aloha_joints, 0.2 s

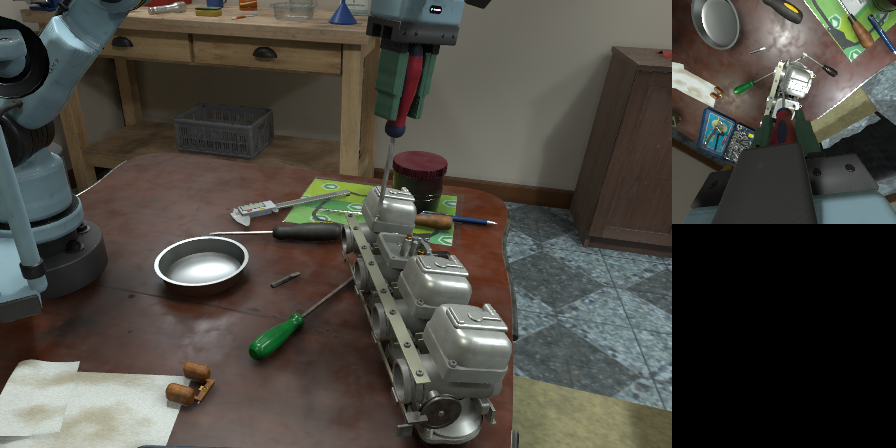R joints 34 44 70 -4 96 -132, 394 -284 265, -12 0 -99, 98 13 -12, 31. Camera 26 -741 424, 47 74 -48, 85 -52 3
[0.597, 0.763, 1.218, -0.064, 1.672, -2.304, 0.33]

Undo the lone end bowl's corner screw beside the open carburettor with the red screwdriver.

[0.595, 0.796, 1.175, -0.065, 1.679, -2.006, 0.23]
